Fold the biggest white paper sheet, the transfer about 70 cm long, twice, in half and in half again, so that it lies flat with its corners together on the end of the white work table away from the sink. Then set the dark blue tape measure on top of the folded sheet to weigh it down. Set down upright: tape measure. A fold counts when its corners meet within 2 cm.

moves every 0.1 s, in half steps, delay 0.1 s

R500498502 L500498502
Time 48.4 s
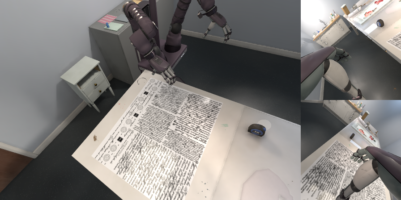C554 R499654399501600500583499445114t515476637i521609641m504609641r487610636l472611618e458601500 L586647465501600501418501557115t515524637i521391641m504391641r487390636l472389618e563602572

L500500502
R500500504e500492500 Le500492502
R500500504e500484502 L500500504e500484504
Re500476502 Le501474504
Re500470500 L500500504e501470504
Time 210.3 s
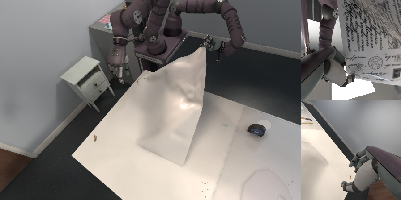C554 R453624376491599486477484404029t515510640i515573640m506535580r491532570l478532563e516565480 L560628424457443430583505445000t509466640i516455642m507462565r491464558l477465552e611630535

hold
hold
hold
hold
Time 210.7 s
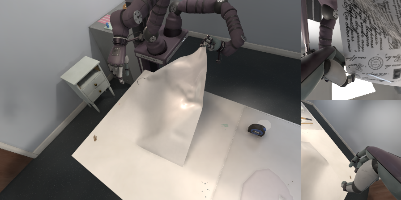C554 R453624376491599486477484404029t515510640i515573640m506535580r491532570l478532563e516565480 L560628424457443430583505445000t509465640i516455642m507462565r491464558l477465552e611630535

hold
hold
hold
hold
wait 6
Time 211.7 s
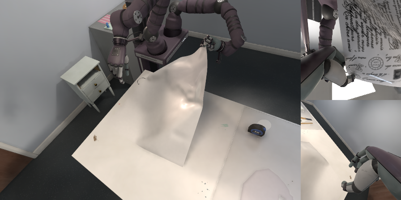C554 R453624376491599486477484404029t515510640i515573640m506535580r491532570l478532563e516565480 L560628424457443430583505445000t509465640i516455642m507462565r491464558l477465552e611630535

hold
hold
hold
hold
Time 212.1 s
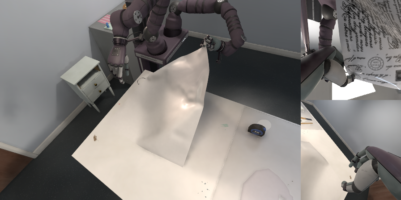C554 R453624376491599486477484404029t515510640i515573640m506535580r491532570l478532563e516565480 L560628424457443430583505445000t508465639i516455642m507462565r491464558l477465552e611630535

hold
hold
hold
hold
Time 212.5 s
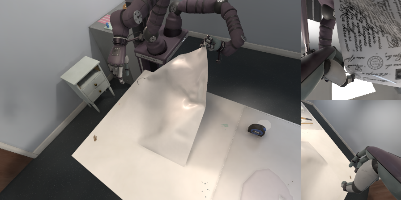C554 R453624376491599486477484404029t515510640i515573640m506535580r491532570l478532563e516565480 L560628424457443430583505445000t508465639i516455642m507462565r491464558l477465552e611630535

hold
hold
hold
hold
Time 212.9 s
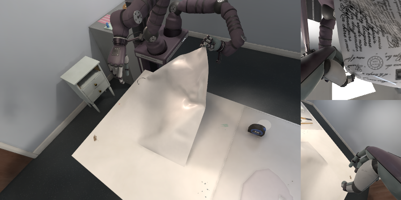C554 R453624376491599486477484404029t515510640i515573640m506535580r491532570l478532563e516565480 L560628424457443430583505445000t508465639i516455642m507462565r491464558l477465552e611630535

hold
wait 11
Rt500498500i500504500m500500501
Rt500485502i500519499m500505514r500500506l500499501
Rt500464497i503540493m498531540r498510531l499496518
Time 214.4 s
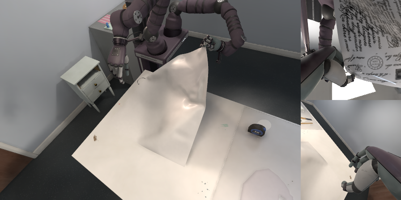C554 R453624376491599486477484404030t515510640i515574640m506535580r491532570l478532563e516565480 L560628424457443430583505445000t508465639i516455642m507462565r491464558l477465552e611630535

Rt500454488i505550486m497570546r496550554l493522551
Rt501462482i505535488m498590526r497592542l489572552
Rt500476483i503521489m500566503r499581518l489600517
Rl498577486
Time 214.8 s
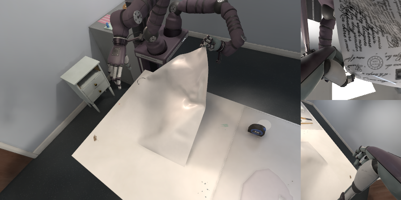C554 R453624376491599486477484404114t515462630i520625629m503601630r488580626l471555616e516565480 L560628424457443430583505445000t508465639i516455642m507462565r491464558l477465552e611630535

Rm501509497r500518494
Rr499511495l503510491
Rm500502499
R499506510500502500500r500503498
